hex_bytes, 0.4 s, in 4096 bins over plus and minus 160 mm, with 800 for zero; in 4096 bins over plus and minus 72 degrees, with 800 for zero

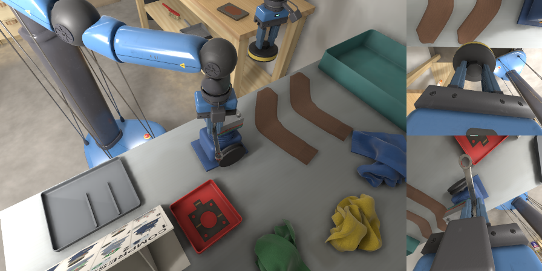R 29 513 382, 0 100 -1, -99 0 -14, 13. L 214 482 727, 0 100 0, -93 0 -37, 36. Base. Camera 1589, 0 82 57, 100 0 0

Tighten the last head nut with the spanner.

7DA81F8058057FF826FFF800800800800800800FFF8057FE7FF
